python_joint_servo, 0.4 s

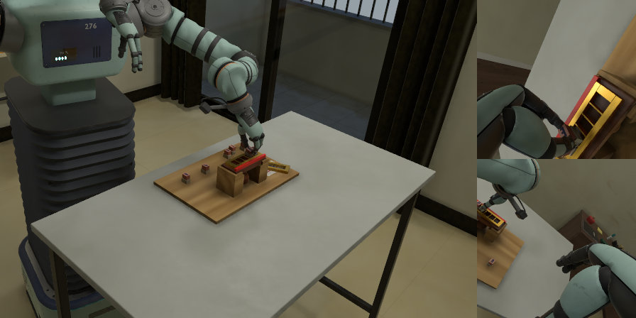R joints 131 35 -74 122 -130 116 -102, 339 50 1092, 0 0 -100, 100 0 0, 81, tips 13 -10 103, 18 89 104, 3 89 105. L joints 57 52 -36 102 89 -135 98, 542 289 896, -27 26 -93, -95 -25 20, 5, tips 13 -26 104, 13 -50 105, 6 -38 53. Torso joints 206. Camera 1392 -399 1489, -69 53 -50, 57 82 9
right.servo_j([2.284, 0.602, -1.288, 2.135, -2.263, 2.017, -1.781])
right.gripper.move(0.081)
right.move_thumb(0.013, -0.010, 0.103)
right.move_index(0.018, 0.089, 0.104)
right.move_middle(0.003, 0.089, 0.105)
left.servo_j([0.994, 0.908, -0.630, 1.782, 1.550, -2.353, 1.710])
left.gripper.move(0.005)
left.move_thumb(0.013, -0.026, 0.104)
left.move_index(0.013, -0.050, 0.105)
left.move_middle(0.006, -0.038, 0.053)
torso.move(0.206)

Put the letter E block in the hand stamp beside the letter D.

right.servo_j([2.284, 0.602, -1.288, 2.134, -2.263, 2.017, -1.781])
left.servo_j([0.975, 0.902, -0.612, 1.785, 1.499, -2.303, 1.682])
left.gripper.move(0.000)
left.move_thumb(0.013, -0.036, 0.101)
left.move_index(0.014, -0.041, 0.102)
